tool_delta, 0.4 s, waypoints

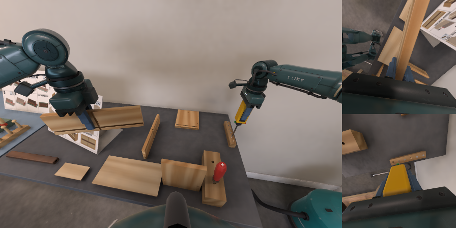R 337 358 444, -1 100 0, 18 0 98, 42. L -246 257 275, 0 100 0, -14 0 99, 15. Base. Head 2 39. Camera 553, 0 63 78, 100 0 0

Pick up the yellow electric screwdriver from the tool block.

R500500499500500500490 L500500499500500500485 B500500500
